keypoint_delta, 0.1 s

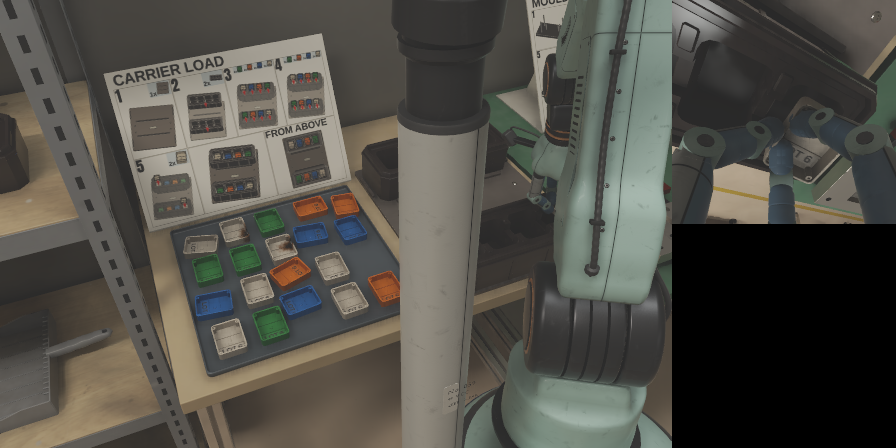R 363 651 769, 13 99 5, 92 -14 35, 8, tips 0 -9 145, 13 5 147, -13 5 147. Base. Camera 744, -2 67 75, 100 2 0

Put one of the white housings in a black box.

R500512500508498503492500497t500507496i486494492m515494492
